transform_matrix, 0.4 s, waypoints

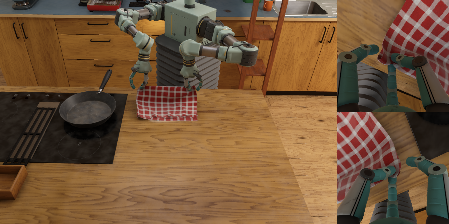R 533 141 76, 26 10 -96, -20 -97 -16, 20, tips 0 -2 143, 33 19 147, -13 6 146. L 348 329 73, -6 7 -100, 96 26 -4, 22, tips 0 5 144, 33 -19 147, -10 -8 146. Camera 1378 1223 980, -55 -57 -62, -72 69 1
right matrix: 0.946 -0.197 0.256 0.533 -0.230 -0.968 0.104 0.141 0.227 -0.157 -0.961 0.076; gripper: 0.020; thumb: 0.000 -0.002 0.143; index: 0.033 0.019 0.147; middle: -0.013 0.006 0.146
left matrix: -0.258 0.964 -0.062 0.348 0.963 0.262 0.069 0.329 0.082 -0.042 -0.996 0.073; gripper: 0.022; thumb: 0.000 0.005 0.144; index: 0.033 -0.019 0.147; middle: -0.010 -0.008 0.146

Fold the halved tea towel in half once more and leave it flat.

right matrix: 0.954 -0.201 0.225 0.506 -0.221 -0.973 0.072 0.113 0.204 -0.118 -0.972 0.038; gripper: 0.006; thumb: 0.000 0.003 0.140; middle: 0.002 -0.002 0.139
left matrix: -0.257 0.964 -0.063 0.320 0.963 0.261 0.065 0.302 0.079 -0.044 -0.996 0.035; gripper: 0.007; thumb: 0.000 -0.002 0.140; middle: 0.002 0.002 0.139
